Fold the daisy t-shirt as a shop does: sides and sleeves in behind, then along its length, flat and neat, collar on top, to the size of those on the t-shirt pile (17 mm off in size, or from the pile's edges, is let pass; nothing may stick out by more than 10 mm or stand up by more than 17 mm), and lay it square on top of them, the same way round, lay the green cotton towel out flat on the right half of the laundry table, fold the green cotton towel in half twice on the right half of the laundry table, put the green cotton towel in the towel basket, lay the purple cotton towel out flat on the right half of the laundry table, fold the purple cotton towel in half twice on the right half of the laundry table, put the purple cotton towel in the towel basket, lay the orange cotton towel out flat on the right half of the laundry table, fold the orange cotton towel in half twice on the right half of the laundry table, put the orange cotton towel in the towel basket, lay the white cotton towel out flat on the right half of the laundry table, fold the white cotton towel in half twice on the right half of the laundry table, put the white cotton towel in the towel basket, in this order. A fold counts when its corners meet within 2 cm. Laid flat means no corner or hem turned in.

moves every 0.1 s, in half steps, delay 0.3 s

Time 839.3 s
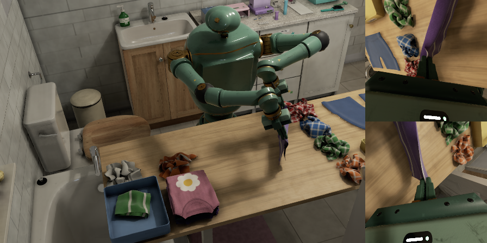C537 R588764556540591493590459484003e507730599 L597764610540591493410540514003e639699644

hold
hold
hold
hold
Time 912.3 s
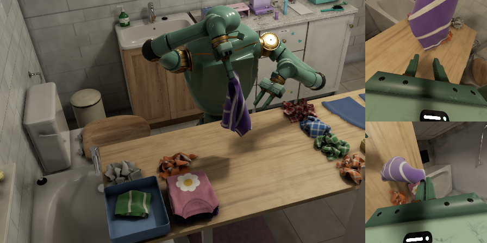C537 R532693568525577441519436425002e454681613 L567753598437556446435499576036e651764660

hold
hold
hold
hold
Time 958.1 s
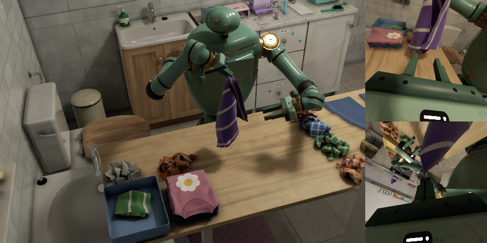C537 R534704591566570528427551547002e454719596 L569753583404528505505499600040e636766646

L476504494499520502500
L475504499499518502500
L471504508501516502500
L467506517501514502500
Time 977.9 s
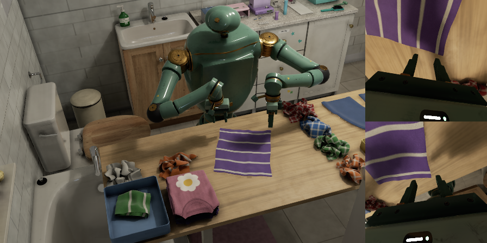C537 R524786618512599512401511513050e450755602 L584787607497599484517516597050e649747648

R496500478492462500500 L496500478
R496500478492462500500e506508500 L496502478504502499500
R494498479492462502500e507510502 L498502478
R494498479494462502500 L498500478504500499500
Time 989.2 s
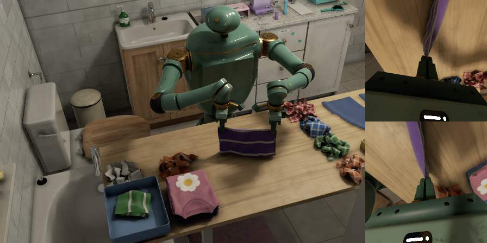C537 R524769582500600499485499401003e456738596 L579769573500600499514501599003e623732628

R515490456494494500500 L516492468496494499500
R514492454496496499500 L516494467496494499500
R514496454496496499500 L516494467496496499500
R513496457496496501500 L516494468496496499500
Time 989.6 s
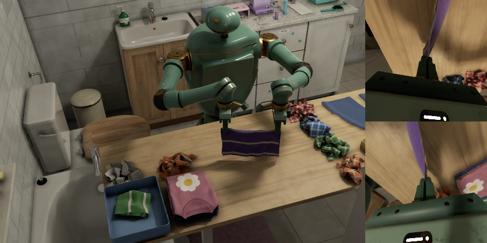C537 R527764572500600497490497401003e461732594 L583765565500600497510503599003e620729627

R512498468496496501500e522496498 L511496474496496501500
R509500479e512494499 L505498482496498501500
R503500489498498499500 L502500493
hold
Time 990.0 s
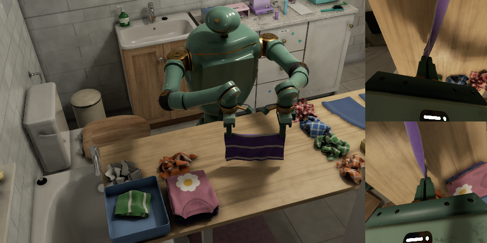C537 R530763562500600495493495400003e467732593 L586764558500600495507505600003e615727625

hold
hold
R499500502
hold
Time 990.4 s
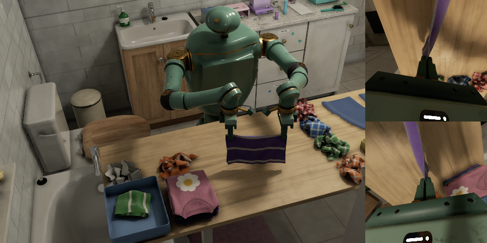C537 R531764560500600494494494400003e468732593 L587764556500600493506507600003e614727625

hold
hold
hold
hold
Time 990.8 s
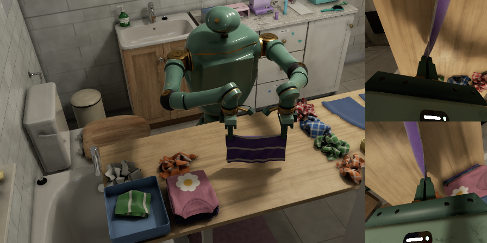C537 R531764560500600494494494400003e468732593 L587764556500600493506507600003e614727625

hold
hold
hold
hold
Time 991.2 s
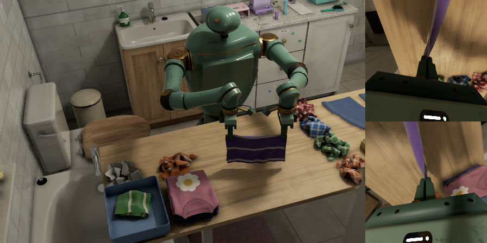C537 R531764560500600494494494400003e468732593 L587764556500600493506507600003e614727625

hold
hold
hold
hold
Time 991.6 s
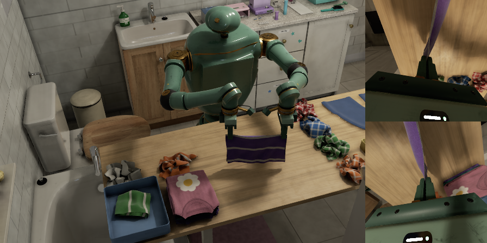C537 R531764560500600494494494400003e468732593 L587764556500600493506507600003e614727625

hold
hold
R499506504498500501500 L499506504
R500514506 L500514508498498501500
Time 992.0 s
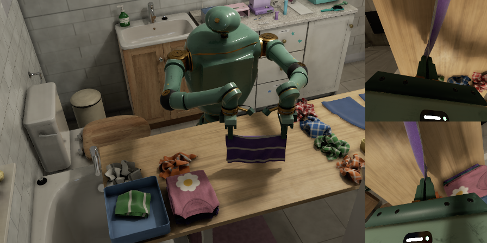C537 R531764560500600494494494400003e468732593 L587764556500600493506507600003e614727625

R499524511498500501500 L499524513
R500528515498500501500 L501528518498500501500
R500526521494500500500 L502528522494500500500
R501522527490500501500 L503524524490500501500
R502520531488500501500 L502522529488500501500
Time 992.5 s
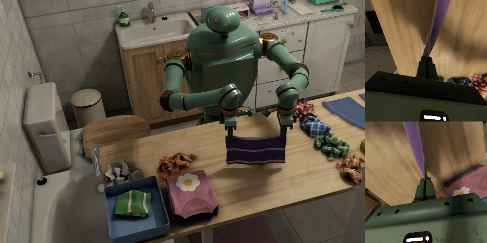C537 R531767561500600492494492400003e467734593 L586767558500600492505508600003e617730626

R502522529488500501500 L502520529488500501500
R502522529487500499500 L502518529488500501500
R502520529487500499500 L501518527488500501500
R501520527486500502500 L501518527487500499500
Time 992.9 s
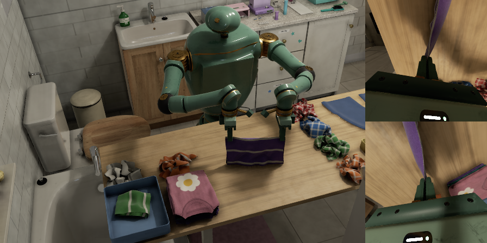C537 R531772566499599486494486401003e465738594 L587773563499599486505514599003e626736630

R501522527488500501500 L501520527487500499500
R501522527488500501500 L501522527488500501500
R501518525488500501500e497518505 L501520527488500501500
R499518527488500501500 L499520527488500501500
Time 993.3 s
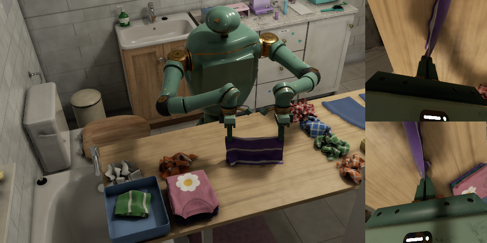C537 R531777572499597476494476403003e462741595 L587777568499597476505524597003e634742635

R500518529490500501500 L499520525490502501500
R498516523492500500500 L498518521492500500500
R500512516494500500500 L498510515
L498504509498500501500
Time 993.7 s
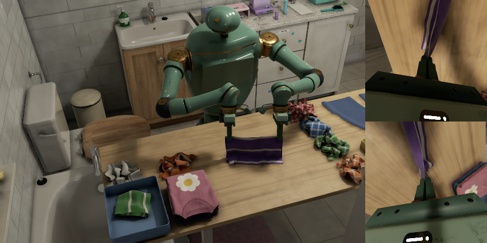C537 R532781577498594467494467406003e462745596 L588782574498594467505533594003e640747640

hold
hold
hold
hold
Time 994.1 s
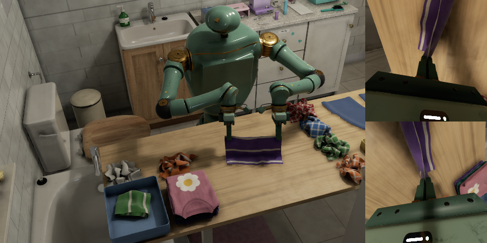C537 R532784581498593463494463407003e462746596 L587785577498593463505537593003e642750643

R499500502 L501500502
R500506508498500501500 L502504508496500499500e504514507
R501512512494500500500 L502510516494500500500
R503520520490500501500 L502520522492500500500
R503526524488500501500 L501524527488500501500
